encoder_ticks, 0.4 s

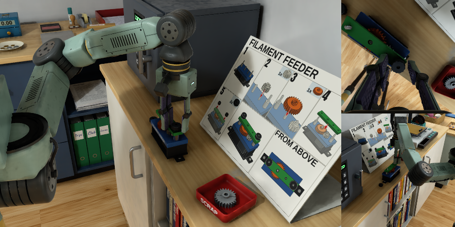R joints -79 104 62 117 64 108 92, 583 119 960, 1 1 -100, 68 -74 0, 38. Torso joints 560. Base. Camera 340 -564 1405, 27 82 -50, 95 -32 0
1145,3233,2749,3376,2780,3274,3100,38,560,0,0,2048

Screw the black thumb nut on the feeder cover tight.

1146,3233,2749,3376,2780,3275,3100,0,560,0,0,2048
